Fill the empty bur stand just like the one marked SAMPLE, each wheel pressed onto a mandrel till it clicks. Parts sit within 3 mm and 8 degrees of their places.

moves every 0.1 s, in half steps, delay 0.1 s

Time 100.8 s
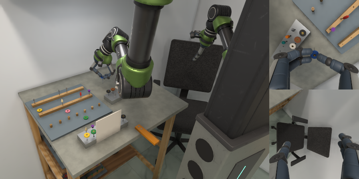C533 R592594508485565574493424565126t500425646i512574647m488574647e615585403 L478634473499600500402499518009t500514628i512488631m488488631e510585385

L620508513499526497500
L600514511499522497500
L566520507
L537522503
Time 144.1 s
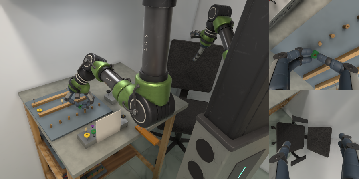C533 R592594508485565574493424565126t500425646i512574647m488574647e615585403 L450647431500600500400500499009t500515628i512488630m488488631e519586362

L419456602500526500500t500486491m500511493
L421456601502526501500
L422456599502524501500
L428462594502522501500
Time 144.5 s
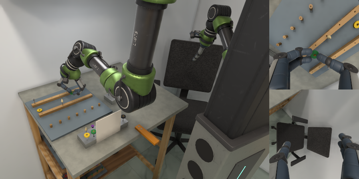C533 R592594508485565574493424565126t500425646i512574647m488574647e615585403 L437640448500600500401500513009t500514628i512488630m488488631e507586377

L436470582502520501500
L452486562502516501500
L471504538
L486512517
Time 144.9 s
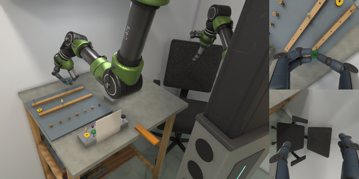C533 R592594508485565574493424565126t500425646i512574647m488574647e615585403 L428637460500600500403500522009t500514628i512488630m488488631e499584388

hold
L500504500
hold
hold
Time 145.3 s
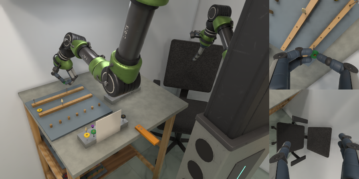C533 R592594508485565574493424565126t500425646i512574647m488574647e615585403 L428639460500600501403500523009t500514628i512488630m488488631e498584388

hold
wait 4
L502508497
L505518496
L505528496
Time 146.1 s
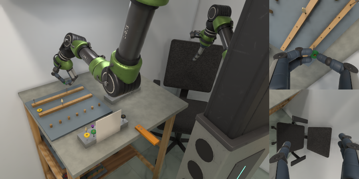C533 R592594508485565574493424565126t500425646i512574647m488574647e615585403 L428640460500600501403500523009t500514628i512488630m488488631e499584388

L504532498
L501528498
L501522498
L501518498500500500500
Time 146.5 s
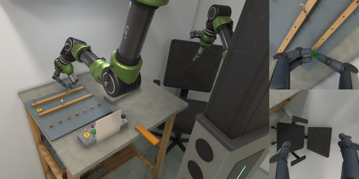C533 R592594508485565574493424565126t500425646i512574647m488574647e615585403 L428645460500600500403500523009t500514628i512488630m488488631e499584388

L501514498
hold
hold
hold
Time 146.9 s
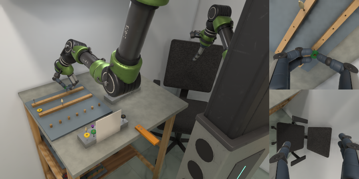C533 R592594508485565574493424565126t500425646i512574647m488574647e615585403 L428646460500600501403500523009t500514628i512488630m488488631e498584388

L502496497
L504482498
L506456499
L513428502
L539414510
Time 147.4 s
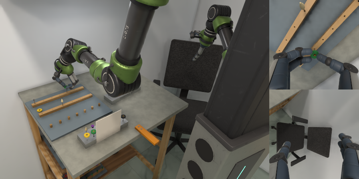C533 R592594508485565574493424565126t500425646i512574647m488574647e615585403 L428643460500600500403500523009t500514628i512488631m488488631e499584388

L570414519
L600438531t500486490m500511494
L620464537
L631488542
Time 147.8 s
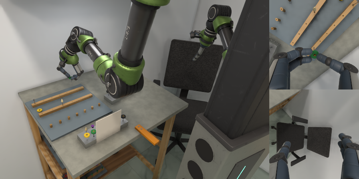C533 R592594507485565574493424565126t500425646i512574647m488574647e615585403 L439630464500600501403500523009t500514628i512488631m488488631e503585386

L636498543
L637502544
L638504542
L637502544
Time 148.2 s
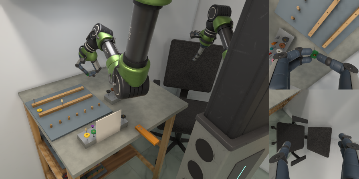C533 R592594508485565574493424565126t500425646i512574647m488574647e615585403 L461630471499600500403499523009t500514628i512487631m488488631e508585386

L638504542
L637502544
L637504544
L636504543
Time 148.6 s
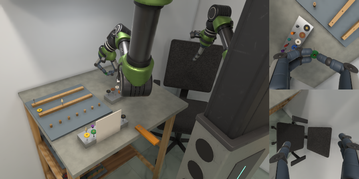C533 R592594508485565574493424565126t500425646i512574647m488574647e615585403 L483630478499600500403499523009t500514628i512487631m488488631e511584389

L630506541
L610518535498500499500
L585532525
L551538514
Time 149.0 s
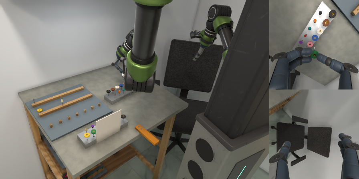C533 R593594508485565574493424565126t500425646i512574647m488574647e615585403 L503632485499600500403499523009t500514628i512487631m488488631e515583395

L525534505
L509522501
hold
L499504497501500498500
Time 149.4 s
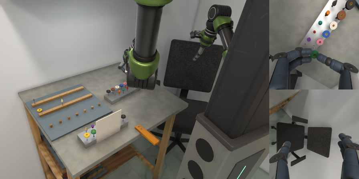C533 R593594508485565574493424565126t500425646i512574647m488574647e615585403 L508638486500600499403500523009t500514628i512487631m488488631e516583397

hold
hold
hold
hold
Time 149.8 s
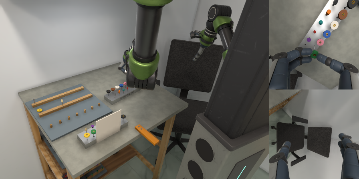C533 R593594508485565574493424565126t500425646i512574647m488574647e615585403 L508638486500600500403500523009t500514628i512487631m488488631e516583396

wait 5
L500506500
L502512501
L502518501
L502518501
L500516500
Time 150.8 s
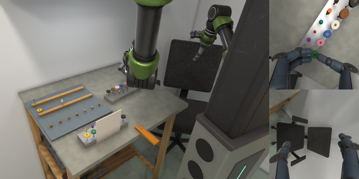C533 R593594508485565574493424565126t500425646i512574647m488574647e615585403 L508640487500600499403500523009t500514628i512487631m488488631e516582397

L498514499
L499514497
L499512497
hold
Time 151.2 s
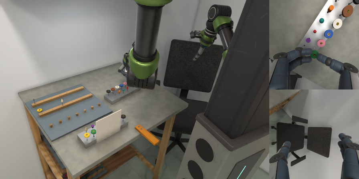C533 R593594508485565574493424565126t500425646i512574647m488574647e615585403 L508643487500600500403500523009t500514628i512487631m488488631e516582397

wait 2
L499500497
hold
Li500511494m500512492
hold
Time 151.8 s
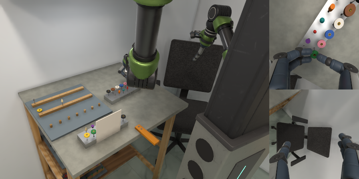C533 R593594508485565574493424565126t500425646i512574647m488574647e615585403 L508644487500600500403500523009t500514628i512487631m488487631e516582397

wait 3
L499506497
L499512497t500490494i500508496m500509495
L499516497t500496498i500503499m500503498
L499516497t500501500i500499500m500499500
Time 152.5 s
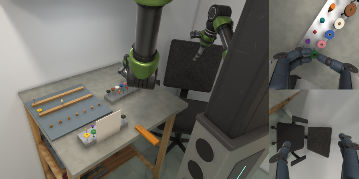C533 R593594508485565574493424565126t500425646i512574647m488574647e615585403 L508645487500600500403500523009t500514628i512487631m488487631e516582397

L499512497t500502500i500498500m500498500
Lt500504500i500496500m500496500
Li500494500m500494500
Lt500503501
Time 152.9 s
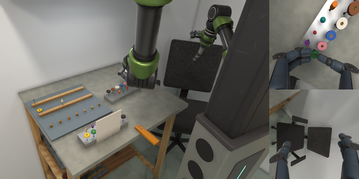C533 R593594508485565574493424565126t500425646i512574647m488574647e615585403 L508647487500600500403500523015t500517628i512485631m488485631e516582397

hold
Lt500501501i500499500
L499494497t500501501
L499484497
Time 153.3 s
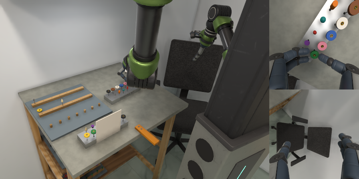C533 R593594508485565574493424565126t500425646i512574647m488574647e615585403 L508647487500600500403500523020t500519629i512481631m488481631e516582397

L490474493
L474466482500502500500
L446468462
L421476443500504500500
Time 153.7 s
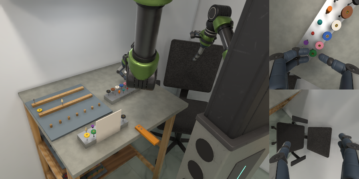C533 R593594508484565574493424565126t500425646i512574647m488574647e615585403 L504642485500600500403500523021t500519629i512481631m488481631e515583394

L399486428
L388492420500504500500
L383494419
L383494419502504501500
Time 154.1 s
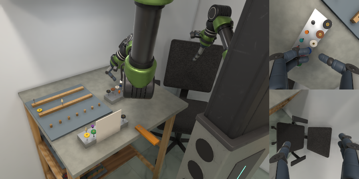C533 R592594508484565574493424565126t500425646i512574647m488574647e615585403 L487641473501600500403501525021t500519629i512481631m488481631e512586383

L383492419501504503500
L383492419501504503500
L383492419499504502500
L382494418499504502500
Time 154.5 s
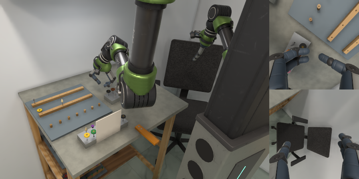C533 R592594508484565574493424565126t500425646i512574647m488574647e615585403 L468640460501600500404501527021t500519629i512481631m488481631e512586374

L382494418
L383494416501504503500
L383494419
L386494419501504503500
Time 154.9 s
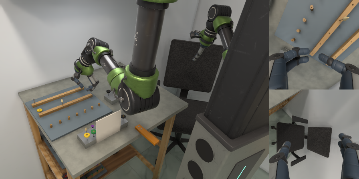C533 R592594508484565574493424565126t500425646i512574647m488574647e615585403 L449639448501600500404501529021t500519629i512481631m488481631e513587370

L393496426
L405502434499504502500
L429510448
L457518468
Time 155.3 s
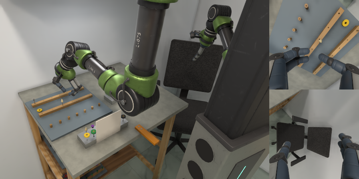C533 R592594508485565574493424565126t500425646i512574647m488574647e615585403 L433639437501600500405501531021t500519629i512481631m488481631e511587371

L480518484
L495512494
L499506497502500501500
hold
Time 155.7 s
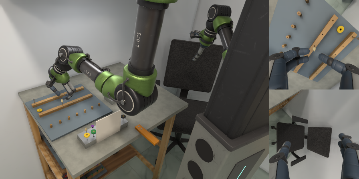C533 R592594508485565574493424565126t500425646i512574647m488574647e615585403 L431642435500600500405500532021t500519629i512481631m488481631e511586371

hold
hold
L503508499
L502520501
L503532502
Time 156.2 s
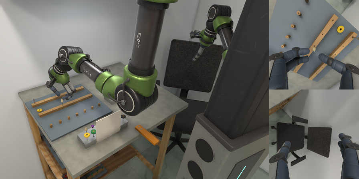C533 R592594508485565574493424565126t500425646i512574647m488574647e615585403 L431642435500600500405500532021t500519629i512481631m488481631e511587371

L502536501
L502532501
L501524498
L501514498
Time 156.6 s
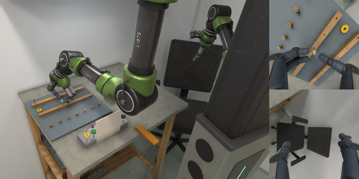C533 R592594508485565574493424565126t500425646i512574647m488574647e615585403 L431648436500600500405500532021t500519629i512481631m488481631e511586372

hold
hold
hold
Lt500496500i500505499m500505499
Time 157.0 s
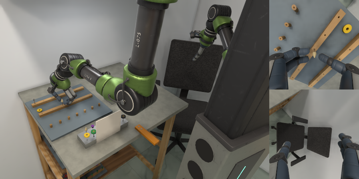C533 R592594508485565574493424565126t500425646i512574647m488574647e615585403 L431649435500600500405500532021t500519629i512481631m488481631e511586372

hold
Lt500496501i500505500m500505500
Lt500496500i500505500m500505500
Lt500495500i500505500m500505500
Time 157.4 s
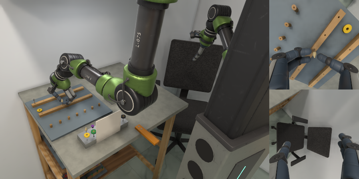C533 R592594508485565574493424565126t500425646i512574647m488574647e615585403 L431649435500600500405500532010t500514630i512487631m488487631e511586372

Lt500495500i500505500m500505500
Lt500495500i500505500m500505500
Lt500501500i500500499m500505500
Lt500499500i500501500m500502500
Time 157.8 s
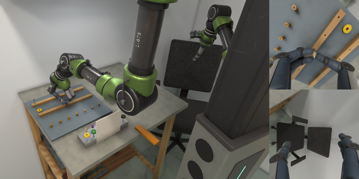C533 R592594508485565574493424565126t500425646i512574647m488574647e615585403 L431649435500600500405500532002t500511630i512490631m488493631e511586372

Lt500497498i500503498m500500499
Li500503499
hold
Lt500498499
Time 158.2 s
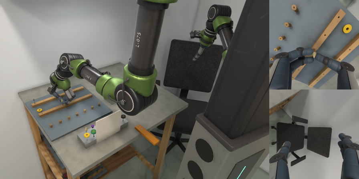C533 R592594508485565574493424565126t500425646i512574647m488574647e615585403 L431649435500600500405500532001t500510629i512490631m488493630e511586372

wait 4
L502498501
hold
hold
hold
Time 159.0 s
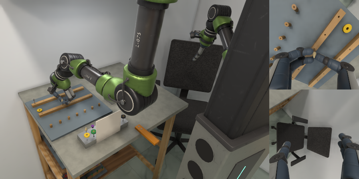C533 R592594508485565574493424565126t500425646i512574647m488574647e615585403 L431649436500600500405500532001t500510629i512490631m488493630e511586372

L501488498
L503474499
L510450502500502500500
L525434510500504500500
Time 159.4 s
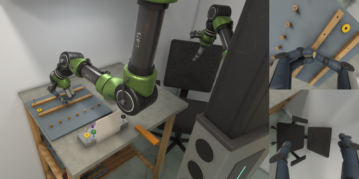C533 R592594508485565574493424565126t500425646i512574647m488574647e615585403 L431646436500600500405500532001t500510629i512490631m488493630e511586371

L557438530500512500500
L591454548500520500500
L615474563498526499500
L626484568498530499500
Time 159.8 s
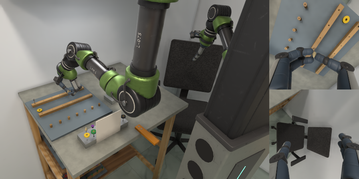C533 R592594508485565574493424565126t500425646i512574647m488574647e615585403 L443638442500600500408500540001t500510629i512490631m488493630e514587369

L629488570500530500500
L631488571501530498500
L631488571501530498500
L631488571501530498500
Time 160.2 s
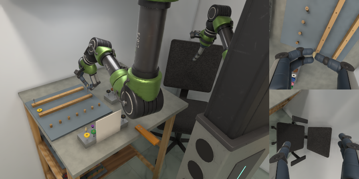C533 R592594508485565574493424565126t500425646i512574647m488574647e615585403 L463636454499600499416500554001t500510629i512490631m488493630e515586366

L631488571501530498500
L632490572501530498500
L631490574501530498500
L630490573501530498500
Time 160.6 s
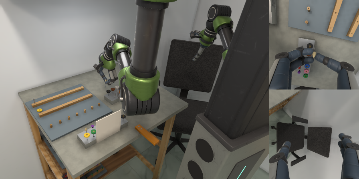C533 R592594508485565574493424565126t500425646i512574647m488574647e615585403 L484634465499600500426499568001t500510629i512490631m488493630e513587369

L630488573501530498500
L629488570499530497500
L626492568499530497500
L616502561499528497500i500504498
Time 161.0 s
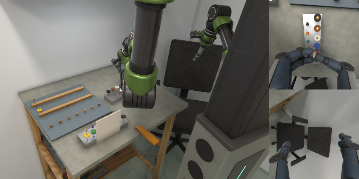C533 R592594508485565574493424565126t500425646i512574647m488574647e615585403 L504633477499600499439500579001t500510629i512490631m488493630e513586378

L591524548501522498500
L564544534501514498500
L535550517
L517544507
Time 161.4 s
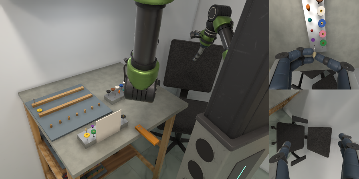C533 R593594508485565574493424565126t500425646i512574647m488574647e615585403 L517638484499600499447500585001t500510629i512490631m488493630e515585384

L504526501
L501512498
hold
hold
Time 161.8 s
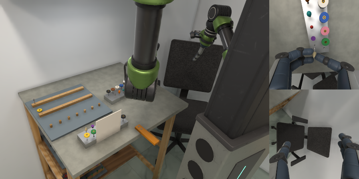C533 R593594508485565574493424565126t500425646i512574647m488574647e615585403 L518642484500600500447500585001t500510629i512490631m488493630e515585384

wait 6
L498508496
L497516493
L497522493
L498520496
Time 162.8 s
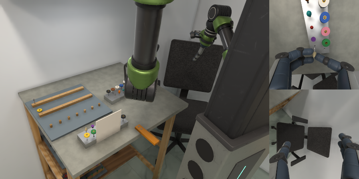C533 R593594508485565574493424565126t500425646i512574647m488574647e615585403 L517644484500600500447500585001t500510629i512490631m488493630e515585384

L499518497
L499516497
L499512497
hold
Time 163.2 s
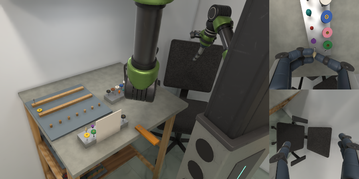C533 R593594508485565574493424565126t500425646i512574647m488574647e615585403 L517647484500600500447500585001t500510629i512490631m488493630e515585384

hold
hold
L501506498t500498499i500505497m500501499
L501512498t500497498m500502499
L501518498t500499499i500502499m500501500
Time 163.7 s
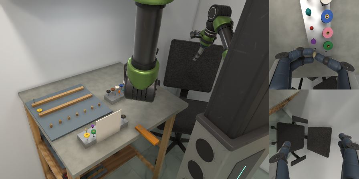C533 R593594508485565574493424565126t500425646i512574647m488574647e615585403 L517647484500600500447500585001t500509629i512490631m488493629e515585384

L499520497t500501500i500499500m500498500
L499514497t500503500i500497500m500496500
Lt500504500i500496500m500495500
L499504497t500504500i500495500m500495501
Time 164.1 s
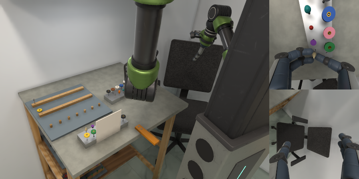C533 R593594508485565574493424565126t500425646i512574647m488574647e615585403 L517650484500600500447500585005t500512629i512489631m488491629e515585384

Lt500508500i500493500m500491501
Li500495500
hold
hold
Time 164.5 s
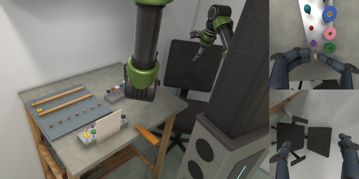C533 R593594508485565574493424565126t500425646i512574647m488574647e615585403 L517650484500600500447500585020t500519629i512482631m488483630e515585384

hold
L501488498t500499500
L499474497
L490450493
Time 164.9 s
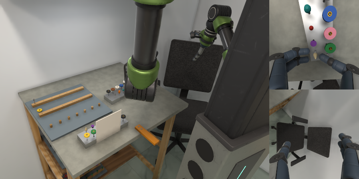C533 R593594508485565574493424565126t500425646i512574647m488574647e615585403 L517650484500600500447500585021t500520629i512481631m488482630e515585384

L477434487500498500500
L454436475500484500500
L432454460500468500500t500501500m500499500
L409476449500456500500
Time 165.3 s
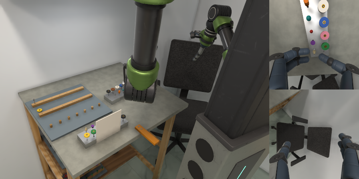C533 R593594508484565574493424565126t500425646i512574647m488574647e615585403 L513641482500600500444500583020t500519629i512481631m488482630e514586381

L395492442500450500500
L385500437500450500500
L384504436499450502500i500499499
L382506435499450502500
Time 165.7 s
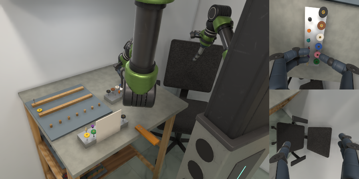C533 R592594508484565574493424565126t500425646i512574647m488574647e615585403 L496639473501600500424500565022t500520629i512481631m488481630e513586375

L382504435499448502500i500499500
L382504435499448502500
L382504435499448502500t500501500m500499500
L382504435501450503500
